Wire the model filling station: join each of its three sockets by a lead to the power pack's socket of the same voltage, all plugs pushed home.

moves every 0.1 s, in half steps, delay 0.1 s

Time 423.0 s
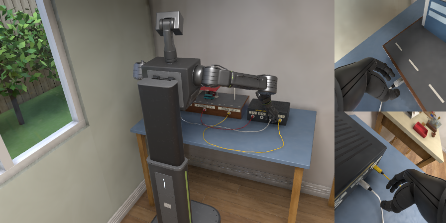C527 R642732639482596521585526454028t513519605i519559605m505559605r492534555l482533550e615643577 L497735728543590493582458461028t513481604i520440606m506440605r492466555l482468550e439649691

R482460470 L454444436
R482464470 L454444427
R484466471 L455446423e430464492
R487472474 L461454432
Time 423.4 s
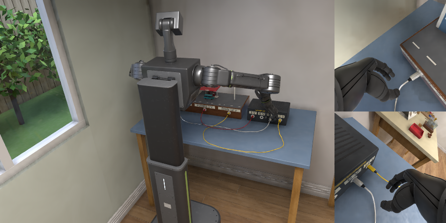C527 R640726634482596521585526454028t513519605i519559605m505559605r492534555l482533550e616640571 L490727718543590493582458461028t513481604i520440606m506440605r492466555l482468550e427644690

R491478482 L471466446
L481478466
L491488480
hold
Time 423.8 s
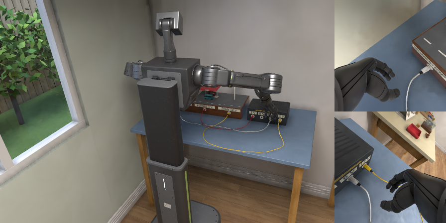C527 R639724632482596521585526454028t513519605i519559605m505559605r492534555l482533550e616639568 L487723712543590493582458461028t513481604i520440606m506440605r492466555l482468550e422641689

hold
hold
hold
hold
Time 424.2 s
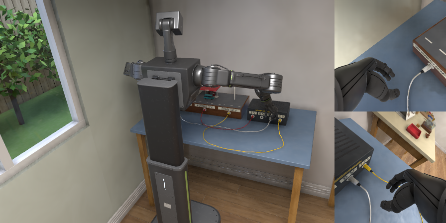C527 R639724632482596521585526454028t513519605i519559605m505559605r492534555l482533550e616638568 L487723711543590492582458461028t513481604i520440606m506440605r492466555l482468550e421641689

R498498499
hold
hold
hold
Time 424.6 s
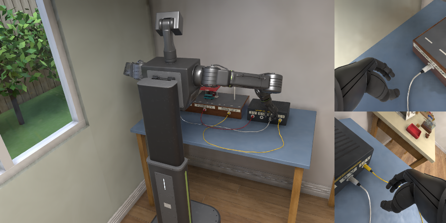C527 R639724632482596521585526454028t513519605i519559605m505559605r492534555l482533550e616638568 L487723711543590492582458461028t513481604i520440606m506440605r492466555l482468550e421641689

hold
hold
hold
hold
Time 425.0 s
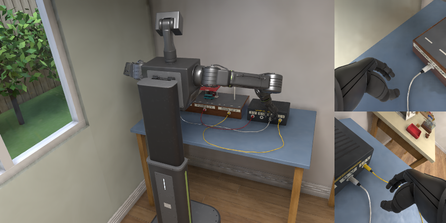C527 R639724632482596521585526454028t513519605i519559605m505559605r492534555l482533550e616638568 L487723711543590492582458461028t513481604i520440606m506440605r492466555l482468550e421641689

done
